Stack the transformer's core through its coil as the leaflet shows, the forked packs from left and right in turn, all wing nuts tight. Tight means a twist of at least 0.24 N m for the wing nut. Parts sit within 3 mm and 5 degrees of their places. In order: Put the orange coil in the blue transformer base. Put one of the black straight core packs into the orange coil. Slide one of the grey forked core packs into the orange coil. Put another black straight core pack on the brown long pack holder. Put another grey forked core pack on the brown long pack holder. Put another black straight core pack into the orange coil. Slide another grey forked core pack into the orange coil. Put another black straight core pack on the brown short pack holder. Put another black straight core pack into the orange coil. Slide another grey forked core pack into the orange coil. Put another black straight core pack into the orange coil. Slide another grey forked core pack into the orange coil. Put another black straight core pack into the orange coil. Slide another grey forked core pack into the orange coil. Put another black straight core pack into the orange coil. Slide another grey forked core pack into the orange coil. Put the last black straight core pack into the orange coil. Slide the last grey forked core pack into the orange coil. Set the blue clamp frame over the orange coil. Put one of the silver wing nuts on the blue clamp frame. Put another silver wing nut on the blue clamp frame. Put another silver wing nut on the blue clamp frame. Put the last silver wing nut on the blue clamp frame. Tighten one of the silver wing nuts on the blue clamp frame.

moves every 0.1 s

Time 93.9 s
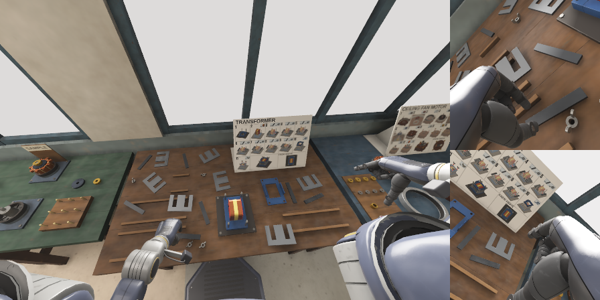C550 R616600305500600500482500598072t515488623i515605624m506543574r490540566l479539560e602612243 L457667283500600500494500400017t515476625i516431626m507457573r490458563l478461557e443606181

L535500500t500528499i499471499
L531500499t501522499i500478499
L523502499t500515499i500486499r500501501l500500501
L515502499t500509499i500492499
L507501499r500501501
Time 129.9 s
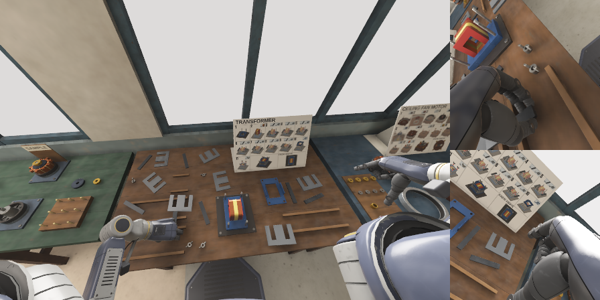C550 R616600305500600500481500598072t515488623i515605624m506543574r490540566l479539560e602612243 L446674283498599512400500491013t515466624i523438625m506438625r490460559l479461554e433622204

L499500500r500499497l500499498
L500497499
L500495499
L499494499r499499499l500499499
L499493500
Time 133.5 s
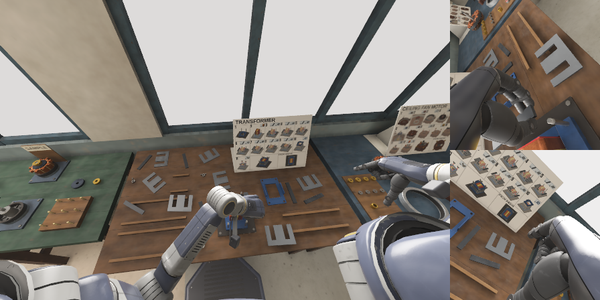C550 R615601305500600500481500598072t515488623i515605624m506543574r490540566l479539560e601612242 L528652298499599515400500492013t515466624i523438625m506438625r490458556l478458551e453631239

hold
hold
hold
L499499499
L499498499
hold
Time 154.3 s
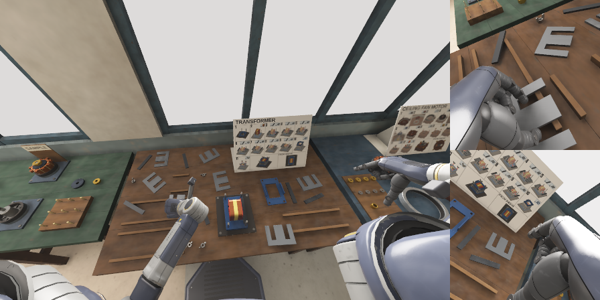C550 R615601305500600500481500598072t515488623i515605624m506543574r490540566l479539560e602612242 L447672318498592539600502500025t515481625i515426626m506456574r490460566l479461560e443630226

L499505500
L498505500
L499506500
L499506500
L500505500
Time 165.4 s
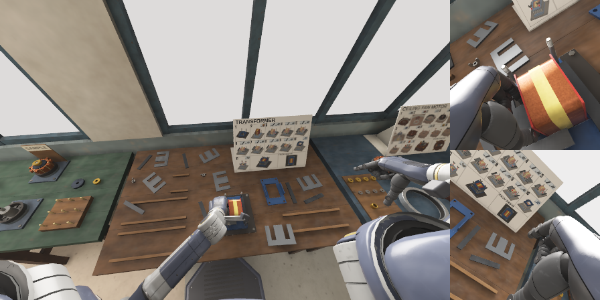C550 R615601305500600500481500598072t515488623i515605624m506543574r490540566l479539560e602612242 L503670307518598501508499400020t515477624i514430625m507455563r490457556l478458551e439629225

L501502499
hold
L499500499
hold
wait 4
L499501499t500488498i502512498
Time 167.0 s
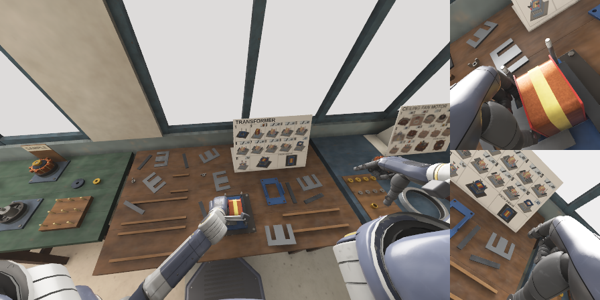C550 R615601305500600500481500598072t515488623i515605624m506543574r490540566l479539560e601612242 L503670307518598501508499400024t514480625i514427626m507455563r490457556l478458551e439629226

Lt500503500i500497500
Lt500503500
Li500498499
hold
Li500499500
Lt501500499i500501500
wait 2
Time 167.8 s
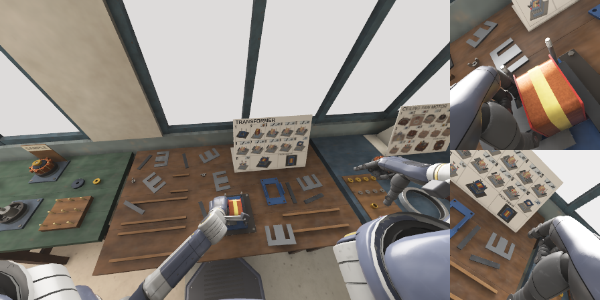C550 R615601305500600500481500598072t515488623i515605624m506543574r490540566l479539560e601612242 L503670307518598501508499400028t515483624i514425625m507455563r490457556l478458551e439629226

L499498500t500501500i500499500m500500501r500501501l500500501
L497495500m500501505r500502504l500501503
L493496499t500500501m500501506l501503504
L490500498m500500506r500501507l501502505
L489501498i501500501m500500506r500501505l500501503
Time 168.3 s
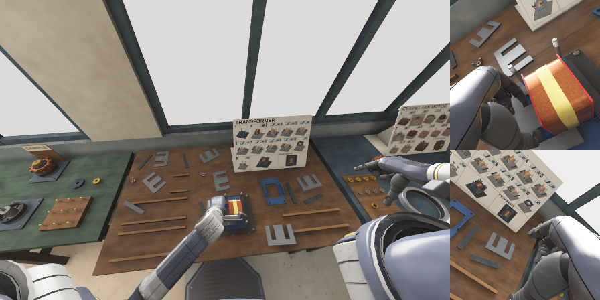C550 R615601305500600500481500598072t515488623i515605624m506543574r490540566l479539560e601612242 L500669307518598501508499400028t515483624i514424625m507456569r490459562l479461556e438629224

L489500498m500500505r500501504l500500502
L488500498l500500502
L489501498m500500502r500500502
L489501497l500500502
L489502497l500500502
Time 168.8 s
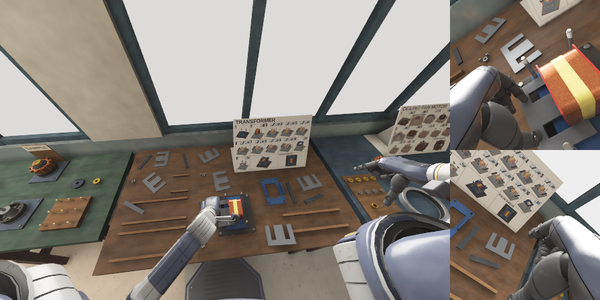C550 R615601305500600500481500598072t515488623i515605624m506543574r490540566l479539560e602612242 L494669306518598501508499400028t515483625i515424626m507456574r490460566l479461558e436628220

L490502498
L492504499
L494507499
L496509499
L498507499
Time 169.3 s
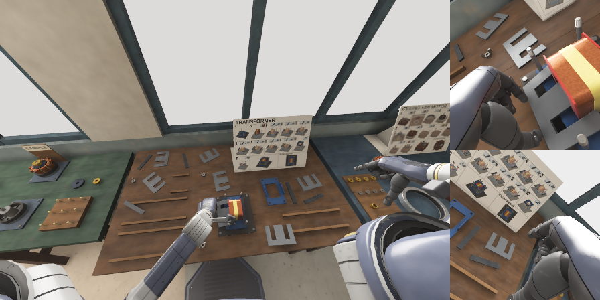C550 R615601305500600500481500598072t515488623i515605624m506543574r490540566l479539560e602612242 L491671306518598501508499400028t515483625i515424626m507456574r490460566l479461560e435627217

L499505499
hold
L499502499
hold
hold
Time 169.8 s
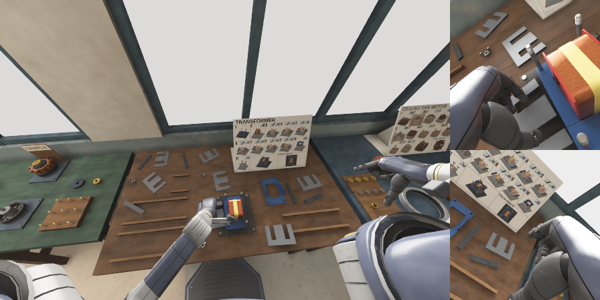C550 R615601305500600500481500598072t515488623i515605624m506543574r490540566l479539560e602612242 L491672306518598501508499400028t515483625i515424626m507456574r490460566l479461560e435627217

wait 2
Lt500497499i500504499
L498501499500498499500t500492499i500508499m500500498r500500499l500500499
L497502499501497498500t500497500i500503500m499500500r499500500l501500500
L496503498501496497500t500501500i500498500m500500501
L495504498500496497500r500500501
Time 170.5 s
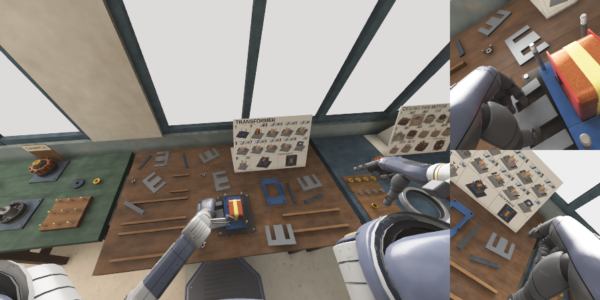C550 R615601305500600500481500598072t515488623i515605624m506543574r490540566l479539560e601612242 L490673306520598502512499401022t515479624i515428625m506456574r490460566l479461559e434627216

L496504499500497498500t500502500
L498504499500498499500
L499504499
L499505499501499500500
L499505499
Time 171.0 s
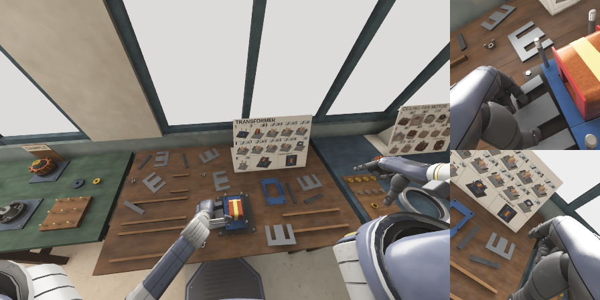C550 R616601305500600500481500598072t515488623i515605624m506543574r490540566l479539560e602612242 L489675306522597503516500401025t515481624i515426625m507456575r490460566l479461560e434626215

L499505499
L499504499
L499504499
hold
L500502500
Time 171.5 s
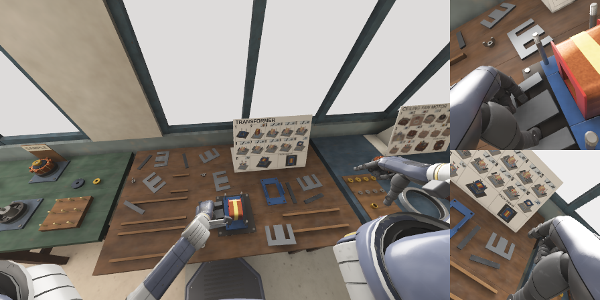C550 R615601305500600500481500598072t515488623i515605624m506543574r490540566l479539560e602612242 L489676306522598503516500401025t515481624i515426625m507456575r490460566l479461560e434626215

hold
L499501499
L499501499
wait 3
L499502499t500495500i500504500
hold
hold
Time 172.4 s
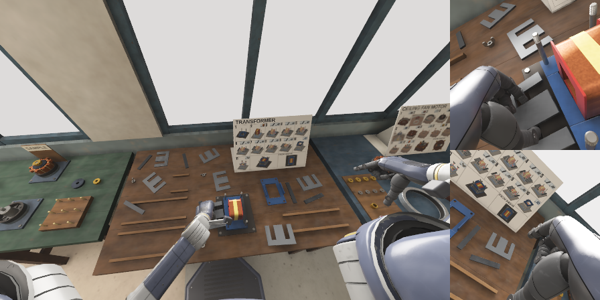C550 R616601305500600500481500598072t515488623i515605624m506543574r490540566l479539560e602612243 L489676306522597503516500401022t515479624i515428625m507456575r490460566l479461560e434626215

Lt500499500i500499500
Lt500495499i500505499m500500499r500500499
Lt501489498i501511498m500500497r500500497l500500498
Lt501484497i502515497l500500497
Lm500500497r500500497
Lt501484497i502514497m500500497r500500497l501500497
Li501514497m500500497r500500497
Lm500500497r500500497l501499498
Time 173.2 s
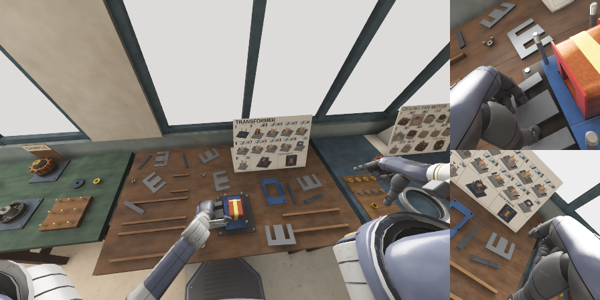C550 R615601305500600500481500598072t515488623i515605624m506543574r490540566l479539560e602612243 L489676306522597503516500401020t515477624i516430625m507456569r490460561l479461555e434626215

Lm500500497r500500497l500500498
hold
Lm500500497r500499497l500500498
hold
Lm500500497l500499499
hold
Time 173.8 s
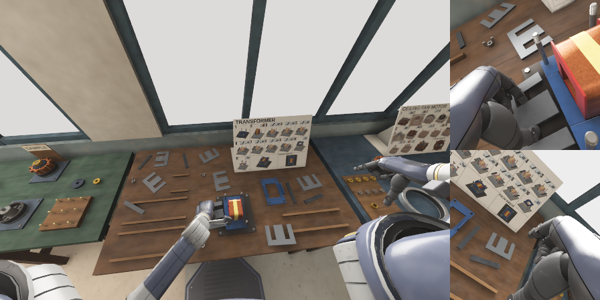C550 R615601305500600500481500598072t515488623i515605624m506543574r490540566l479539560e602612243 L489676306522597503516500401020t515477624i515430625m507456564r491459557l479460552e434626215

Lm500499498r499499499l500499499
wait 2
L499500500r500498499l500499499
L499499500
L499497500
L499496499
hold
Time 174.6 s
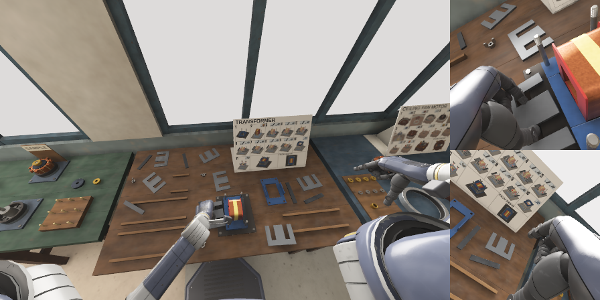C550 R615601305500600500481500598072t515488623i515605624m506543574r490540566l479539560e602612242 L489675306522598503516500401020t515477624i515429625m507455563r490457556l478458551e434626215

hold
L499499499
hold
hold
L499498499500501501500
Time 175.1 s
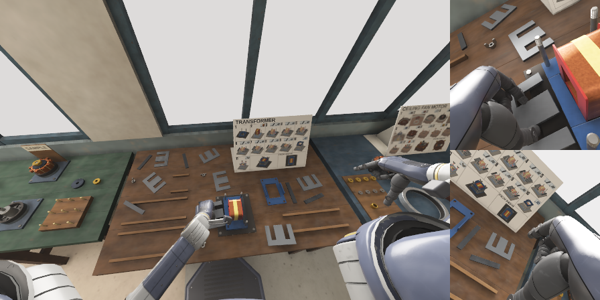C550 R615601305500600500481500598072t515488623i515605624m506543574r490540566l479539560e602612242 L489675306522598503516500401020t515477624i515429625m507455563r490457556l478458550e434626215

L499495499500502503500
L499492499500503504500
L499490499500503505500
L499490499500504505500
L499491499500504505500
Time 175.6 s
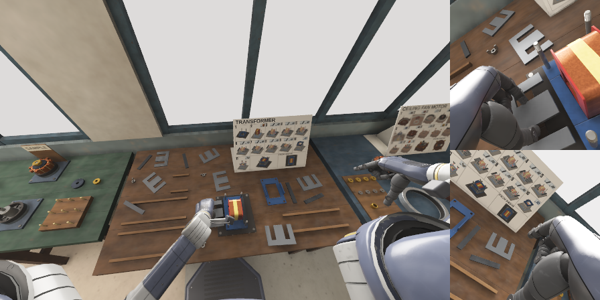C550 R616601305500600500481500598072t515488623i515605624m506543574r490540566l479539560e602612242 L489671306514599502511500401020t515477624i515429625m507455563r490457556l478458550e434627216

L499494500500502504500
L499496500500501503500
hold
hold
hold
L500500499
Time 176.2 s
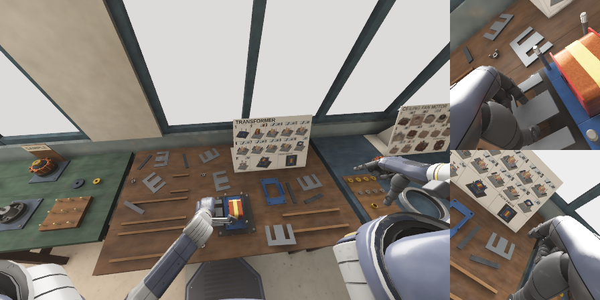C550 R615601305500600500481500598072t515488623i515605624m506543574r490540566l479539560e602612242 L488669306510600502508501400020t515477624i515429625m507455563r490457556l478458550e435627218

L502501499
L504501499
L504501499
L504501499
L505501499
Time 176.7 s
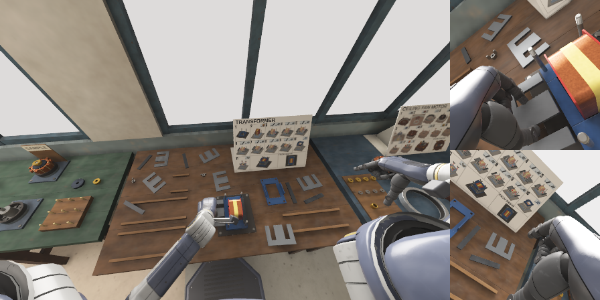C550 R615601305500600500481500598072t515488623i515605624m506543574r490540566l479539560e602612242 L490670306510600502508501400020t515477624i515429625m507455563r490457556l478458550e436628219

L505500499
L505501500
L504501500
L504500500
L505500499
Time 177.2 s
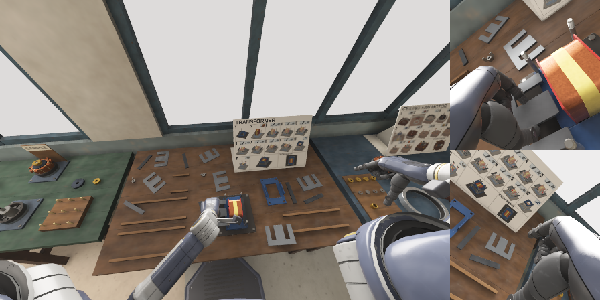C550 R615601305500600500481500598072t515488623i515605624m506543574r490540566l479539560e602612242 L493670306510600502508501400020t515477624i515429625m507455563r490457556l478458550e437628221

L505500499
L505500499
L504500500
L504500500
L504499500
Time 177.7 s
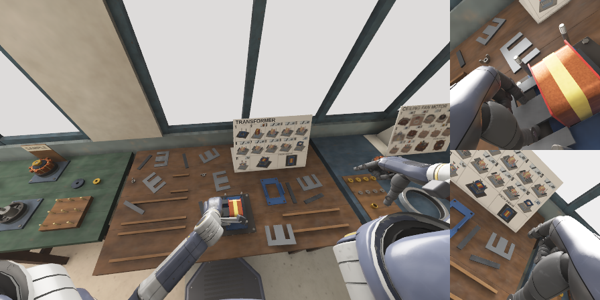C550 R615601305500600500481500598072t515488623i515605624m506543574r490540566l479539560e601612242 L496670306510600502508501400020t515477624i515429625m507455563r490457556l478458550e438629223

L505499499
L505500499
L505500500
L505500500
L505500499t500485496i502515496
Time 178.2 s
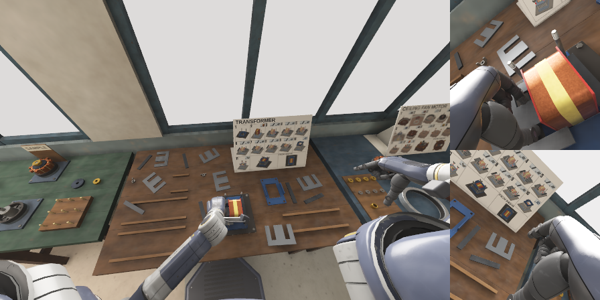C550 R615601305500600500481500598072t515488623i515605624m506543574r490540566l479539560e601612242 L499670307510600502508501400020t515477624i515429625m507455563r490457556l478458550e439629225

L505500499
L505500500
L499500499
hold
hold
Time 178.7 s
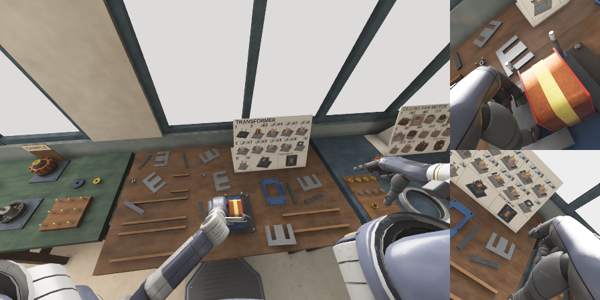C550 R616601305500600500481500598072t515488623i515605624m506543574r490540566l479539560e602612242 L501670307510600502508501400020t514477624i515429625m507455563r490457556l478458550e440630226

hold
hold
hold
hold
L499499499
L500498498
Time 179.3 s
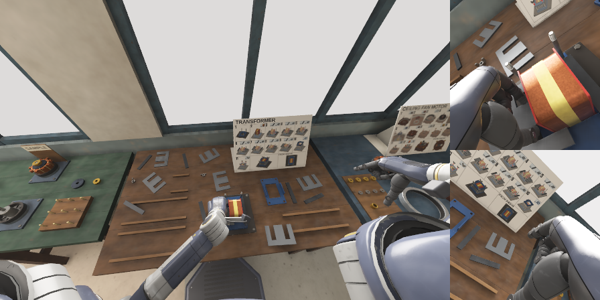C550 R615601305500600500481500598072t515488623i515605624m506543574r490540566l479539560e602612242 L500670307510600502508501400020t514477624i515429625m507455563r490457556l478458550e439630226

L501498498
L503499499
L504500499
L504500499
L503500499
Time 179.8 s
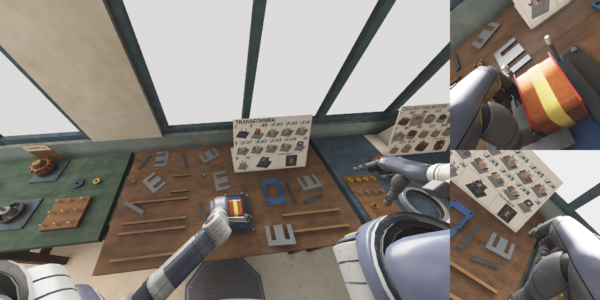C550 R615601305500600500481500598072t515488623i515605624m506543574r490540566l479539560e601612242 L502670307510600502508501400020t514477624i515429625m507455563r490457556l478458550e440630227

L503500499
L502500499
hold
hold
L499501499
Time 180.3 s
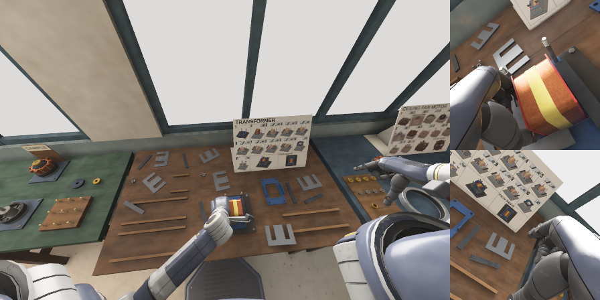C550 R615601305500600500481500598072t515488623i515605624m506543574r490540566l479539560e601612242 L503670307510600502508501400020t514477624i515429625m507455563r490457556l478458550e441630228

L499502499
hold
hold
L499502499t501493499i501508499
Lt500501500i500501500
Lt500502500i500499500
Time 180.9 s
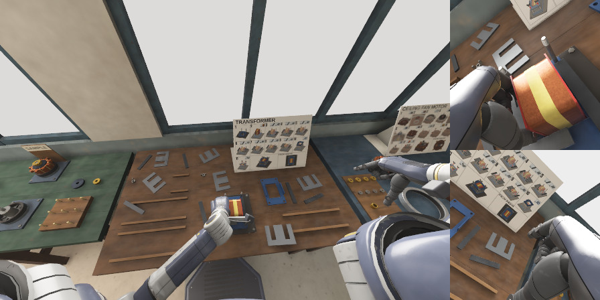C550 R615601305500600500481500598072t515488623i515605624m506543574r490540566l479539560e601612242 L503670307510600502508501400020t514477624i515428625m507455563r490457556l478458550e441630228

Lt500502500i500499500
Li500499500
hold
Lt500502500
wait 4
Li500499499
hold
Lt500502501
Li500501501
L499500499i500501501
L499498499
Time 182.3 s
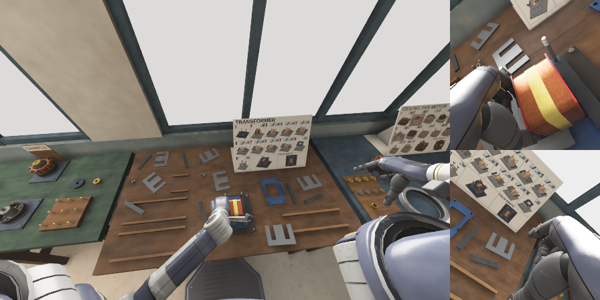C550 R615601305500600500481500598072t515488623i515605624m506543574r490540566l479539560e601612242 L503670307510600501508501400023t514479624i515427625m507455563r490457556l478458550e441630228

L499495499t500502500
L499492499m500501502r500501501l500501501
L499491499t501500500m500501506r500501502l501503503
L499492499m500502507r500502506l500501504
L497495499i500499500m500501507r500501504l500501503
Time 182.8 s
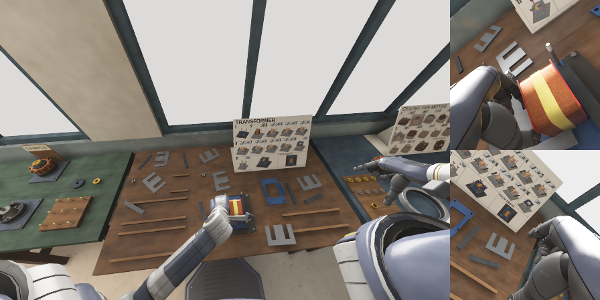C550 R615601305500600500481500598072t515488623i515605624m506543574r490540566l479539560e601612242 L503666307510600502508501400024t515481625i515427625m507457568r490458558l478461553e441630228

L493497499m500500506r500503504l500500506
L488499498r500501505l501501504
L485500497l501500504
L483501497r500499503
L483503498
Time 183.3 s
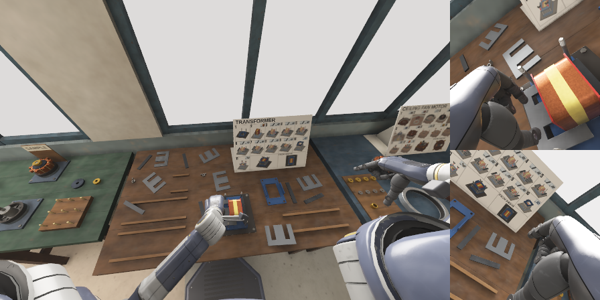C550 R615601305500600500481500598072t515488623i515605624m506543574r490540566l479539560e601612242 L497665306510600502508501400024t515480625i515426625m507457574r490460565l479461559e438629224

L485504498r500500501
L488506498
L491508498
L494510499
L497510499
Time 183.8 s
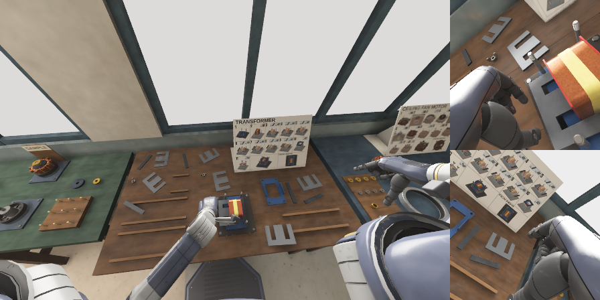C550 R615601305500600500481500598072t515488623i515605624m506543574r490540566l479539560e602612242 L491668306510600502508501400024t515480625i515426625m507457574r490460566l479461559e436628219

L499510499
L500509499
L499507499
L499504499
L499502499
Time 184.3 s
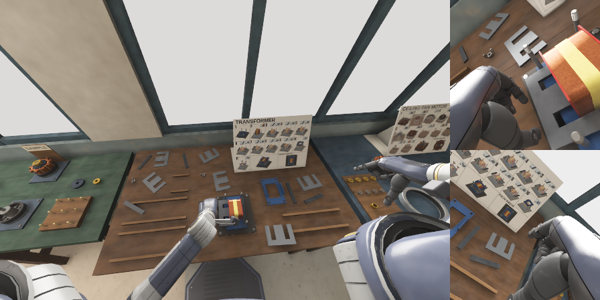C550 R615601305500600500481500598072t515488623i515605624m506543574r490540566l479539560e602612242 L491672306510600502508501400024t515480625i515426625m507457574r490460566l479461559e436628219

hold
hold
L501500499
L503500499
L504500500
L504500500
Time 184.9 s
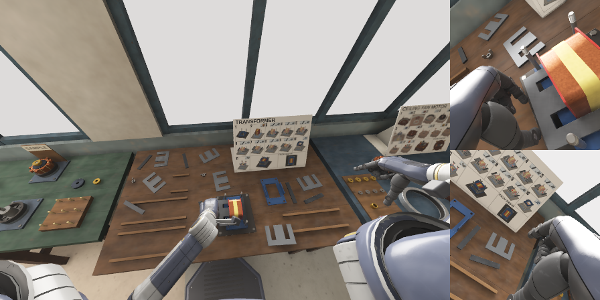C550 R615601305500600500481500598072t515488623i515605624m506543574r490540566l479539560e602612242 L492672306510600502508501400024t515480625i515426625m507457574r490460566l479461559e436628220

L504500499
L505501499
L505501500
L505501500
L505501500
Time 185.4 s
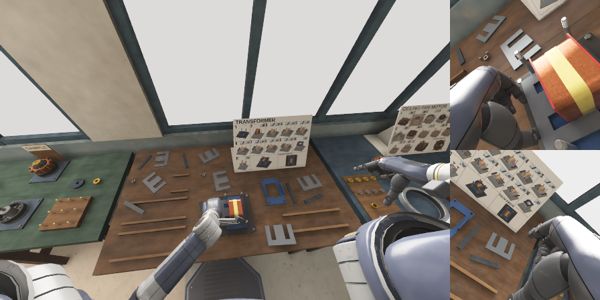C550 R615601305500600500481500598072t515488623i515605624m506543574r490540566l479539560e602612242 L495672306510600502508501400024t515480625i515426625m507457574r490460566l479461559e437629222

L506500500
L506500500
L505501500
L504502500
L503501499
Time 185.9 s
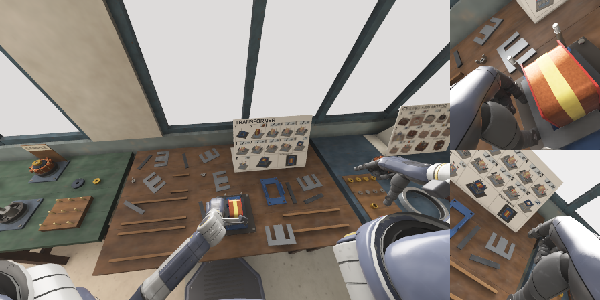C550 R615601305500600500481500598072t515488623i515605624m506543574r490540566l479539560e602612242 L498672307510600502508501400024t515480625i515426625m507457574r490460566l479461559e438629224

L503501499
L503501500i500501500
L502500500
L502500499t501499499
L502501498
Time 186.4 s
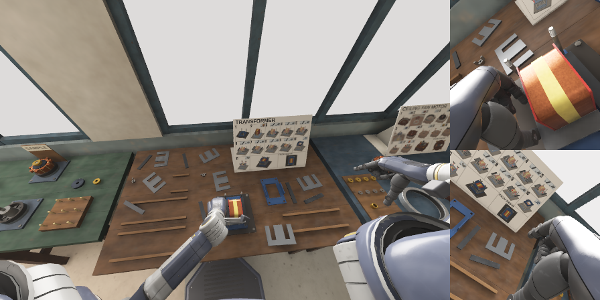C550 R615601305500600500481500598072t515488623i515605624m506543574r490540566l479539560e602612242 L500672307510600502508501400024t515480624i515426625m507457574r490460566l479461559e439629225

L502501499
hold
L501500499
Lt502500501
Li501501500
hold
L498500499t503500500
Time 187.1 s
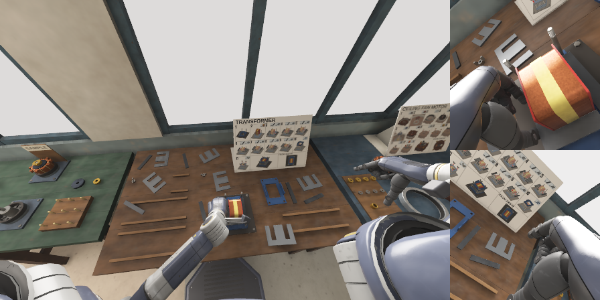C550 R616601305500600500481500598072t515488623i515605624m506543574r490540566l479539560e602612242 L500672307510600502508501400024t514480624i515426625m507457574r490460566l479461559e439630226

L492499498
L484496498500502501500
L478493499500508503500t500501500
L476491499500513505500t499500500i500499500
L476490499500516506500t498500500
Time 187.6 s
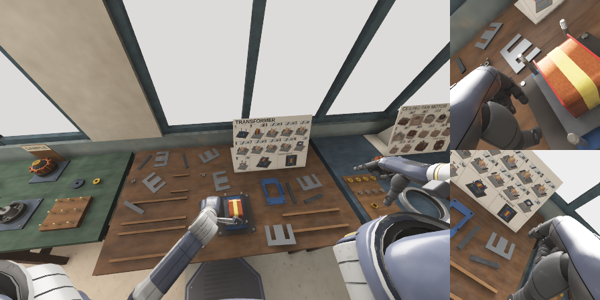C550 R615601305500600500481500598072t515488623i515605624m506543574r490540566l479539560e601612242 L491668306506600501497501400024t516480624i515427625m507457574r490460566l479461559e436628220

L480492499499517505500
L487497500499517503500
L492500501500518501500
L493501501501518500500
L493501501500518500500
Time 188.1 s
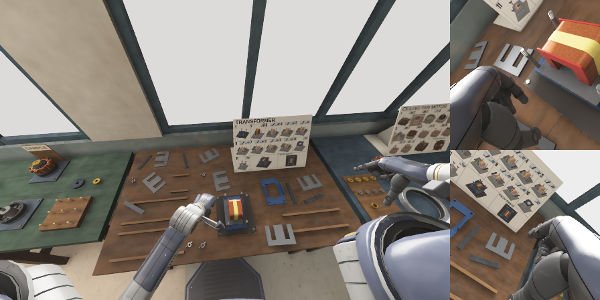C550 R616601305500600500481500598072t515488623i515605624m506543574r490540566l479539560e601612242 L485666307501600499465500406024t515480624i515426625m507457574r490460566l479461559e436627216

L493501501500518500500
L494501501500518500500
L494501501500518500500
L494500501500518500500
L493500501500518500500
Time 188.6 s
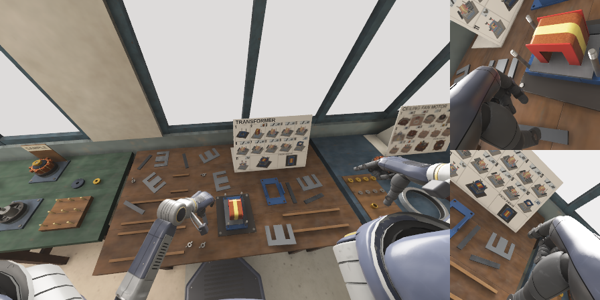C550 R616601305500600500481500598072t515488623i515605624m506543574r490540566l479539560e602612242 L482666308500600499435499424024t515480624i515426625m507457574r490460566l479461559e439628218

L493501501500518500500
L493501501501518500500
L493501501501518500500
L494500500500516500500
L495500500500513500500
